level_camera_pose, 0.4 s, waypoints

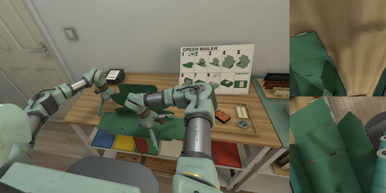R -3 678 442, 38 92 -6, -84 32 -43, 142, tips 0 -109 127, 92 53 133, -105 61 117. L -267 677 648, 20 98 -4, -7 6 100, 142, tips 0 108 128, 94 -54 130, -97 -57 126. Base. Camera 1506, -8 69 72, 99 11 0
R499670360538592494416532457142t500500500i500500500m500500500 L433669412520598496493506600142t500500500i500500500m500500500 B500500500

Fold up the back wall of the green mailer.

R501673362549587502426543449142i504502495m502500498 L433669412521598495495506600142t500501499i501498498m499496497
